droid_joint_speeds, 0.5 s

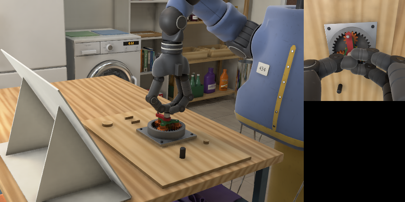R joints 128 17 -110 114 -68 30 9, 631 40 80, 0 0 -100, -100 6 0, 0, tips 0 -6 155, 15 3 158, -15 3 158. Torso joints 480. Camera 1212 891 450, -50 -81 -31, -86 51 3

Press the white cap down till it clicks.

[0.00, 0.00, 0.00, 0.00, 0.00, 0.00, 0.00, 1.00, 0.000, 0.001, 0.002, 0.000, 0.000, 0.000, 0.000, 0.000, 0.000, 0.000]
